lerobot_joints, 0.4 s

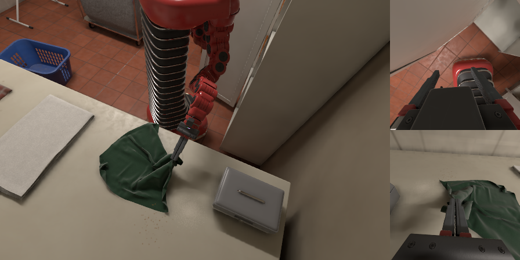R joints 94 17 29 21 21 -30 -155, -314 -723 997, -65 -53 -54, -63 78 0, 2. L joints -6 5 -33 36 -88 -39 -50, 407 169 697, 0 0 -100, 0 -100 0, 80. Torso joints 565. Camera -451 -1032 1750, 29 45 -84, 92 -38 12
{"right_j1.pos": 93.8, "right_j2.pos": 17.3, "right_j3.pos": 29.4, "right_j4.pos": 21.2, "right_j5.pos": 20.6, "right_j6.pos": -29.8, "right_j7.pos": -154.8, "right_grip.pos": 2, "left_j1.pos": -6.3, "left_j2.pos": 4.5, "left_j3.pos": -33.4, "left_j4.pos": 36.0, "left_j5.pos": -87.7, "left_j6.pos": -38.9, "left_j7.pos": -49.8, "left_grip.pos": 100, "t1.pos": 564.8}

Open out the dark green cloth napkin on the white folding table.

{"right_j1.pos": 94.8, "right_j2.pos": 15.6, "right_j3.pos": 27.1, "right_j4.pos": 23.2, "right_j5.pos": 22.8, "right_j6.pos": -32.5, "right_j7.pos": -150.7, "right_grip.pos": 4, "left_j1.pos": -6.2, "left_j2.pos": 4.5, "left_j3.pos": -33.4, "left_j4.pos": 36.0, "left_j5.pos": -87.6, "left_j6.pos": -38.9, "left_j7.pos": -49.8, "left_grip.pos": 100, "t1.pos": 565.1}
